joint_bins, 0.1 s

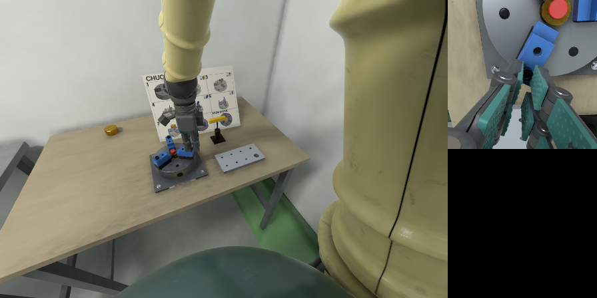R joints 164 -10 12 123 10 -40 113, 576 -76 123, 0 0 -100, 96 -28 0, 11. Torso joints 530. Base. Head -21 44. Camera 126 -29 522, 67 -26 -69, -36 -93 0

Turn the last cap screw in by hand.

128 128 128 128 129 128 129 57 128 128 128 128 128 128
